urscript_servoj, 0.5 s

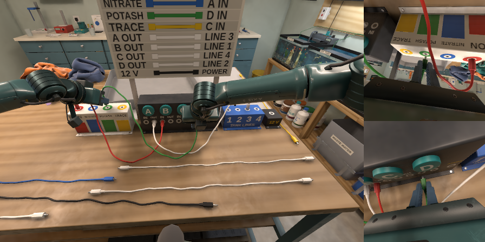R joints 103 24 -114 94 -110 62 -101, 570 -84 909, 49 0 -87, 0 -100 0, 12. L joints 95 56 -98 96 -117 43 39, 635 256 987, 74 -19 -65, 26 97 0, 12. Torso joints 356. Base. Camera 115 -5 1295, 78 -4 -62, -6 -100 0
servoj([1.7918, 0.4114, -1.9922, 1.6476, -1.9251, 1.0754, -1.7555]) # right
rq_move(227) # right
servoj([1.6580, 0.9728, -1.7174, 1.6804, -2.0399, 0.7426, 0.6858]) # left
rq_move(227) # left
set_torso([0.356])
set_base([0.000, 0.000, 0.0000])

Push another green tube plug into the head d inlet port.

servoj([1.7756, 0.3897, -1.9855, 1.5709, -1.9023, 1.0590, -1.8118]) # right
rq_move(255) # right
servoj([1.6212, 0.9712, -1.7213, 1.6766, -2.0792, 0.7140, 0.7092]) # left
rq_move(255) # left
